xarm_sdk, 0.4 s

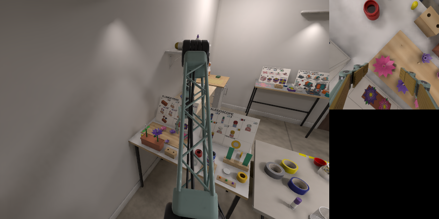R 370 -796 81, 0 0 -100, 81 59 0, 109. Base. Camera 26 133 884, 44 -74 -51, -86 -51 0
arm.set_servo_cartesian([369.6, -795.7, 80.8, 180.0, 0.1, 126.1])
arm.set_gripper_position(526)
base.move(0.0, 0.0, 0.0)

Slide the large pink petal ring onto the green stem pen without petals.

arm.set_servo_cartesian([369.3, -795.4, 42.2, 180.0, 0.1, 126.1])
base.move(-0.2, 0.0, 0.0)
